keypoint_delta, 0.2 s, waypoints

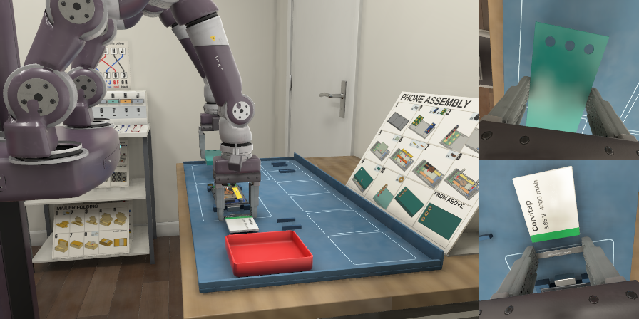R -7 301 799, 0 100 0, -99 0 -17, 61. L -70 247 1160, 0 100 0, 99 0 17, 75. Base. Camera 324, 0 22 97, 100 1 0

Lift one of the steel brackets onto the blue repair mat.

R500501499490501499509501502 L500500500490500498510500502 B500500500
